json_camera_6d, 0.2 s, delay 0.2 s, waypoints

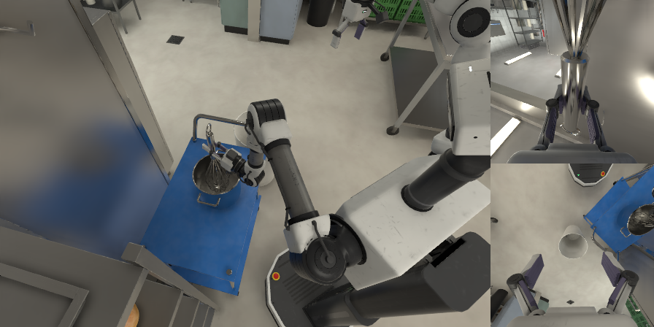R 342 -412 836, 0 56 83, -86 42 -28, 96. L -145 -75 972, -82 -56 13, -55 69 -47, 24. Camera 1937, 0 -55 -83
{"right": {"position": [0.342, -0.412, 0.836], "rotation": [0.510, 0.716, -0.477, -0.860, 0.423, -0.284], "gripper": 0.096}, "left": {"position": [-0.145, -0.075, 0.972], "rotation": [-0.170, 0.453, 0.875, -0.553, 0.691, -0.465], "gripper": 0.024}}

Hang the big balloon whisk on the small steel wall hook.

{"right": {"position": [0.344, -0.411, 0.835], "rotation": [0.510, 0.717, -0.475, -0.860, 0.423, -0.285], "gripper": 0.096}, "left": {"position": [-0.149, -0.133, 0.884], "rotation": [-0.170, 0.449, 0.877, -0.554, 0.693, -0.462], "gripper": 0.000}}
